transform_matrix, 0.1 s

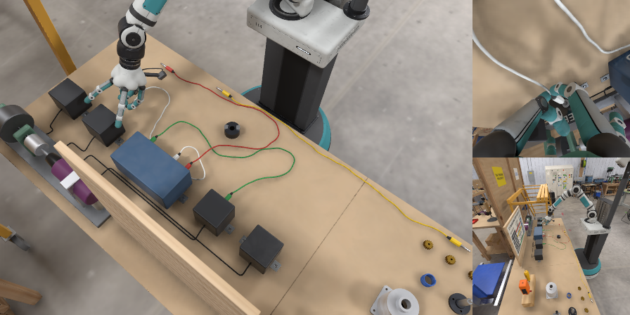R 655 -204 44, 37 -1 -93, 93 -1 37, 158, tips 0 28 100, 8 -2 145, 69 96 129, -69 95 130, -9 -1 145. Base. Camera 1000 504 1008, -38 -29 -88, -63 78 1
matrix: 0.012 0.927 0.374 0.655 1.000 -0.010 -0.007 -0.204 -0.003 0.374 -0.927 0.044; gripper: 0.158; thumb: 0.000 0.028 0.100; index: 0.008 -0.002 0.145; middle: 0.069 0.096 0.129; ring: -0.069 0.095 0.130; little: -0.009 -0.001 0.145
base: 0.000 0.000 0.000

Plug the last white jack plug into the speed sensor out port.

matrix: 0.012 0.927 0.375 0.658 1.000 -0.010 -0.007 -0.203 -0.003 0.375 -0.927 0.045; index: -0.001 0.000 0.140; middle: 0.069 0.095 0.130; ring: -0.069 0.094 0.129; little: 0.001 -0.001 0.139
